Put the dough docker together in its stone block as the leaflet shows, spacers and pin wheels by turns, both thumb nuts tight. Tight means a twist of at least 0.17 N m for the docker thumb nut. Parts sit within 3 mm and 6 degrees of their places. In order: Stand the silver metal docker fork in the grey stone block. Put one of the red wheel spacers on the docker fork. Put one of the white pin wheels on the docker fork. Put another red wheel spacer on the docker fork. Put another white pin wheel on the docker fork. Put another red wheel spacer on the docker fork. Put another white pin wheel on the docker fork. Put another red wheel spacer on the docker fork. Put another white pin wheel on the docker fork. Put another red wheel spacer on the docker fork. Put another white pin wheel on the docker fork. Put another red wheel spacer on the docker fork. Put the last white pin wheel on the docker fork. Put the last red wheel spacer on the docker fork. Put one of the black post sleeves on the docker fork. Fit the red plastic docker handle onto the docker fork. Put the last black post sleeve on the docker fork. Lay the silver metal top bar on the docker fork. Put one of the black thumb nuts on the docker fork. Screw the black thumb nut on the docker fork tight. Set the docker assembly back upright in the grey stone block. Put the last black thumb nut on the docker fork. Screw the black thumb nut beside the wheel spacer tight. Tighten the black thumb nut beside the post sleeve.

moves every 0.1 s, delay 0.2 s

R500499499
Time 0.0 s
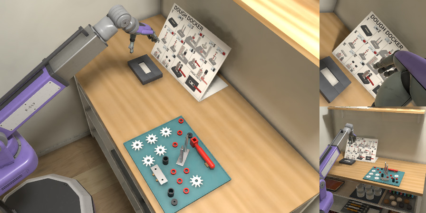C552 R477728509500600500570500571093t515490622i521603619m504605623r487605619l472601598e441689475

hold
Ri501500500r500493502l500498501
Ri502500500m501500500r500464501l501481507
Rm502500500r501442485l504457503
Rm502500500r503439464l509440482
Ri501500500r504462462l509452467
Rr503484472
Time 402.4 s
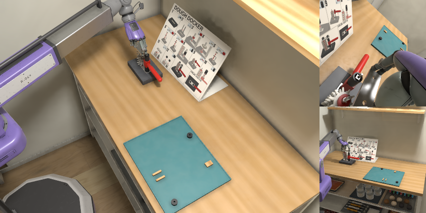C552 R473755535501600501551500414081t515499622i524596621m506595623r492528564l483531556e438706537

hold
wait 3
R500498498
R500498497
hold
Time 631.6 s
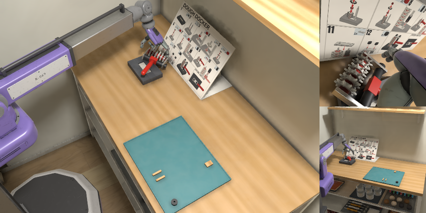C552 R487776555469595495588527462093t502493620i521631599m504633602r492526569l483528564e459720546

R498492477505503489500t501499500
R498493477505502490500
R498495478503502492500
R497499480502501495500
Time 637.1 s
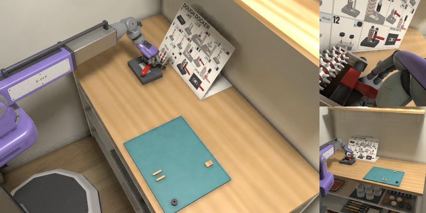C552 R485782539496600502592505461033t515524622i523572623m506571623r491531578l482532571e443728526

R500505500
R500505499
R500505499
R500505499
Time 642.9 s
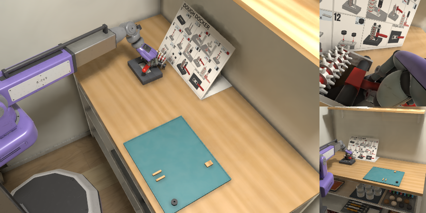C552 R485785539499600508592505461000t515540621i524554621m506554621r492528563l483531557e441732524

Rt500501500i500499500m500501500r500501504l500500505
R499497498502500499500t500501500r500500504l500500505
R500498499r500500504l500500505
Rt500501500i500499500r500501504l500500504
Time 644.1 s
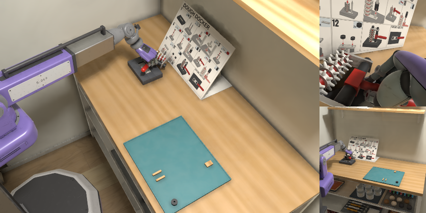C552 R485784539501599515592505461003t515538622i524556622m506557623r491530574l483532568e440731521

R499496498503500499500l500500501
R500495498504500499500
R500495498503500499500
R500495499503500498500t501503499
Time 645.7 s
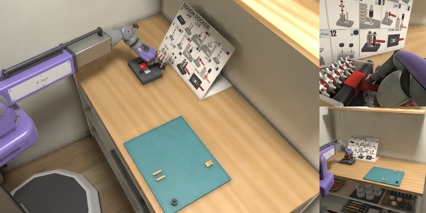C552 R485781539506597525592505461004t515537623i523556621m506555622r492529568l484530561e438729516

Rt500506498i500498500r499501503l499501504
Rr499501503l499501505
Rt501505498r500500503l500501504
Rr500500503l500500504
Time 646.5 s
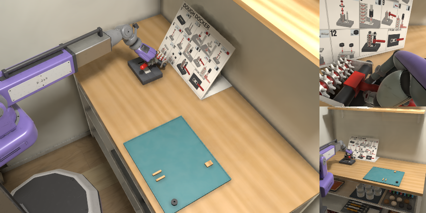C552 R485781540506597525592505461006t515536623i524557622m506557623r492530573l483531565e437730516

R501496501494499503500
R501495501492499504500r500500501
R502495500492499504500l500500501
R502495501492499504500
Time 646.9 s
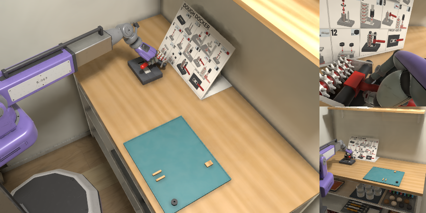C552 R485780540504598522592505462006t515536623i524557622m506558624r492531575l482532568e439729518

R501495501492499504500l500500501
R501495501492499504500
R501496501492499504500
R502495501491498505500
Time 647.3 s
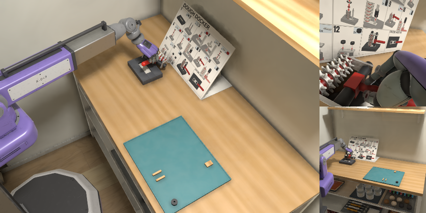C552 R486779540498599510592505462006t515536623i524557622m506559624r492531576l482532569e442726524

R502495501491498505500
R502495501492499504500
R502495502492499504500
R501495502492498504500
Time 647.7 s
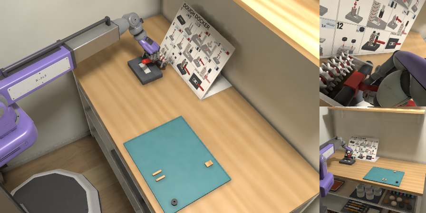C552 R486778541492600498593507464006t515536623i524557622m506559624r492531576l482532569e446724530

R501495502492498504500
hold
R500498500498500501500
hold
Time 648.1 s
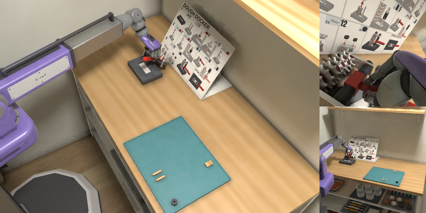C552 R487776541487598486593507465006t516536623i524557622m506559624r492531576l482532569e449723536

hold
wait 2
R501499498
hold
hold
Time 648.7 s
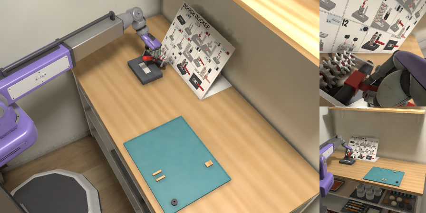C552 R487776542486598484593507464006t516536623i524557622m506559624r492531576l482532569e449723537

R500499499
hold
hold
R499501497501502499500
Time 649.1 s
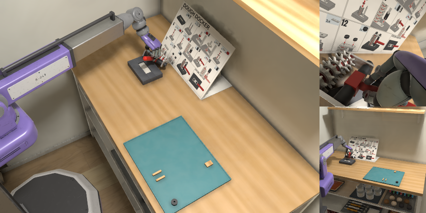C552 R487776541486598484593507464006t516536623i524557622m506559624r492531576l482532569e450723537

R499503495502504497500
R498504495503504496500
R498504495503504496500t499500500i500501500r500501502l500500502
R498504495503505496500t500499500
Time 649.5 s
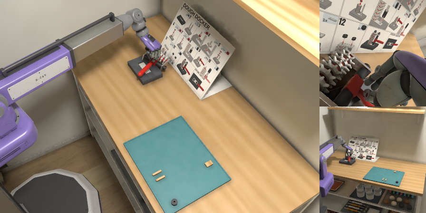C552 R487778541488598487592506461003t515539622i524556622m506557623r492531576l482532569e449724536

R498504495503505496500
R498504495504505497500
R499504496503504497500
R499504496503504497500
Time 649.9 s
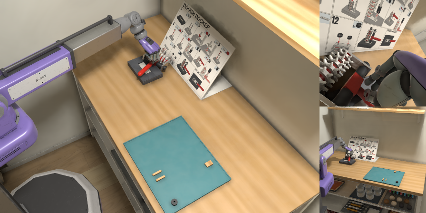C552 R487780539493599492590503456003t515539622i524557622m506557623r492532578l482532571e447727534

R499504497503505496500
R498504496503505496500
R498505497503504496500
hold
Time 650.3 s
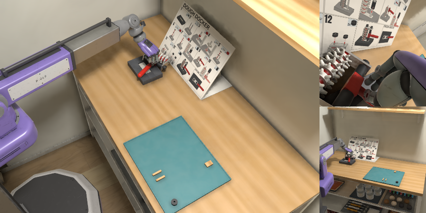C552 R486782538497600496587501450004t514538622i524557622m506557623r492532578l482532571e445729532

Rt501501500
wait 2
R501500498t502502500
R501499498
R500498499
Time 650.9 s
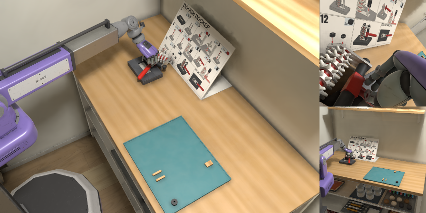C552 R486783538500600499585500448004t514538622i524557622m506557623r492532578l482532571e443730532

R500497499
R500497499
R500497498t501501499
hold
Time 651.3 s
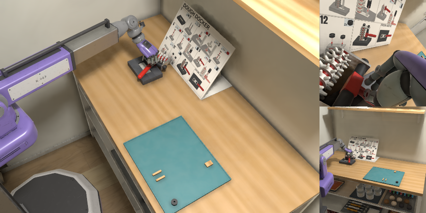C552 R486782538500600499585500448003t515539622i524557622m506557623r492532578l482532571e443730531

hold
hold
R499499499t499499500i500502501m501502500
R498499500t499494500i500505501m501505500
R498499501t498489500i500508501m500509500
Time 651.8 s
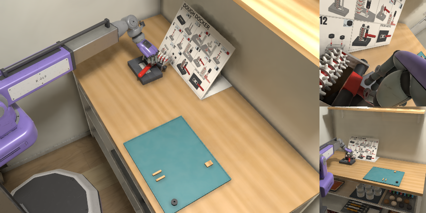C552 R486781538500600499585500448003t517539622i524557622m506557623r492532578l482532571e443729531

R497499501t498485500i500510501m500510500
Rt499488500i500509500m500509500
Rt500494501
Rt500499500
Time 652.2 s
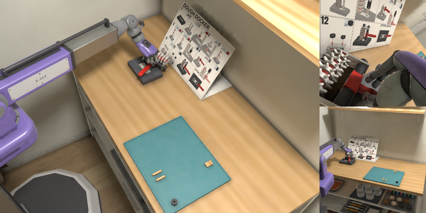C552 R485781539500600498585500448021t515529622i524565623m506565623r492532578l482532571e443729532

hold
hold
R500501499498500501500
R500503499497500502500
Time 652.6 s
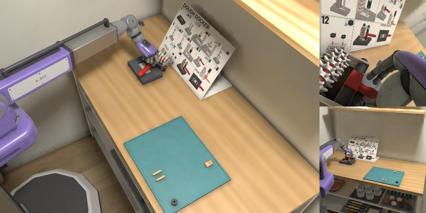C552 R485781539500600498585500448031t515524622i524571623m507570623r492532578l482532571e443729532

R500505499496499503500
R500505499495499503500
R500505498495499503500
R500506498496500503500
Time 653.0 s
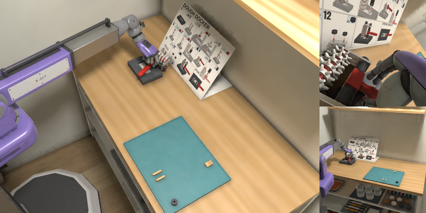C552 R485783538497600494586500448031t515524622i524571623m507571623r492532578l482532571e444730534

R499506498
R499505498499500501500
R499504499
R499504499
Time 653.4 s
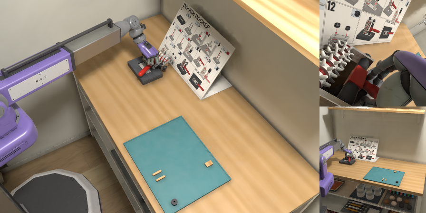C552 R485786538494599489586500449031t515524622i524571623m507571623r492532578l482532571e445733536

hold
hold
Rt500502500m500497499
Rt500505500i500497500m500494499
Rm500494500
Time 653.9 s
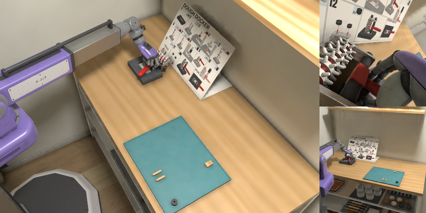C552 R485787538494599489586500449031t515524622i524571623m507571623r492532578l482532571e445734536

Rt500504500i500496500m500496500
Rt500503500i500495500m500496500
Rt500504500i500495500m500495500
Ri499494500
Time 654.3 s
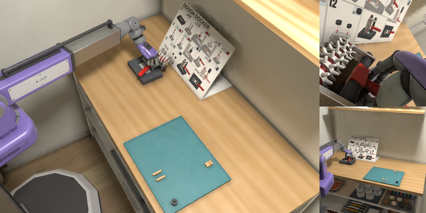C552 R485787538494599489586500449023t515529622i524570623m507564623r492532578l482532571e445734536

Rt501504500i499493499m500495500
Rt501505500i500493499m500495500
Ri500495499m500495500
Rt501501500m500501500
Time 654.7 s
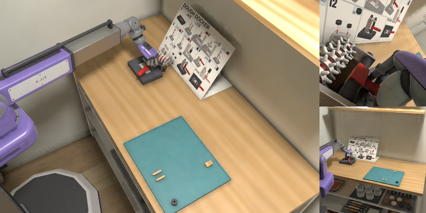C552 R485787538494599489586500449015t514531622i524564623m507560623r492532578l482532571e445734536

Rm500501499
hold
hold
hold
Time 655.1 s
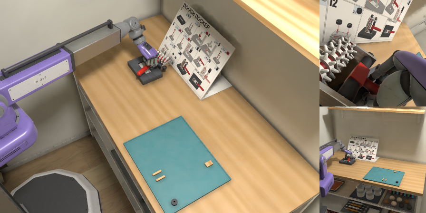C552 R485787538493599489586500449012t514532622i524559622m507559623r492532578l482532571e445734536

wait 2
Rt502509498i500502501m499497499
Rt503521492i499495499m499491496r500499497l501500497
Rt505531485i498489496m499486493r500499496l501499496
R501499498t506532483i497486495m499485492r500499496l502499496
Rt507529485i498486495m499486493r500499496l501499496
Rt505518492i498490497m499491496r500499496l501499496
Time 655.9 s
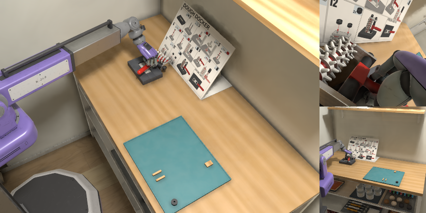C552 R484787538493599489586500449004t513537621i523557622m506555621r492531575l483532568e445734536

Rt505516493i499491497m498492497r500499496l501499496
Rt504517493r500499496l501499496
Rr500499496l501500497
hold
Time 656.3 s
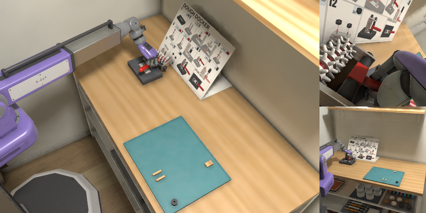C552 R485787538493599489586500449001t514539620i523557622m507554621r492530571l484530563e445734536

Rr500499496l500500498
hold
Rr500500496l500501499
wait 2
Ri498491497r500500498l500501499
hold
R499498499
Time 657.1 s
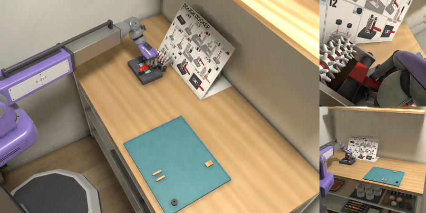C552 R485787538493599489586500449001t514539620i523556621m505553621r492529564l483531558e445734536

hold
hold
hold
R500496499
R500494499
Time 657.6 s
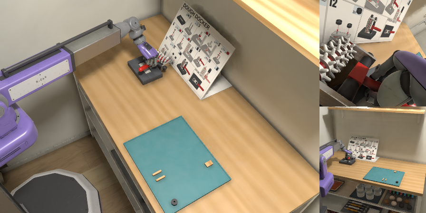C552 R485787538493599489586500449001t514539620i523557621m505553621r492529563l483531557e445734536

R500493499
R500493499
R500493499
R500493499t503517493i498489496m500494497
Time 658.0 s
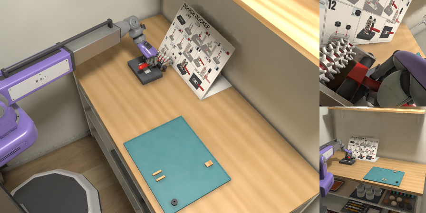C552 R485786538493599489586500449001t514539620i523557622m505553621r492529563l483531557e445733536

R501493500t501512495i499496499m500497498
R501493500t499505498i499497499m501501500
R500493500t499505498i498493498m500502501
R499493499t500507496i498490497m501500500
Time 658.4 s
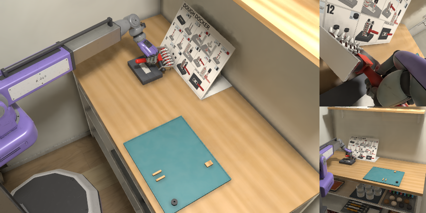C552 R485783538493599488586500449000t518551616i524559622m505546618r492529562l483532556e446731536

R500492499t500510495i498489497m500498499
R500493499t500508497i499491498m500499500
R501493500t500510495i498488496m500500499r499500501
R500493499t499510496m500501501
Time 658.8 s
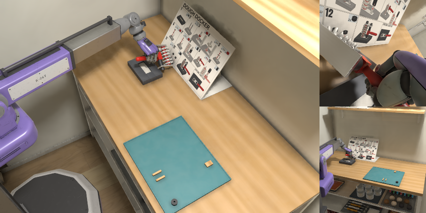C552 R485781538493599488586500449000t519551616i524559622m505543617r493529562l483532556e446729536

R500493499t499508496
R500493499t499511495i497487496m500500501
Rt500513493i496485495m500499499
Rt499511494i497487496
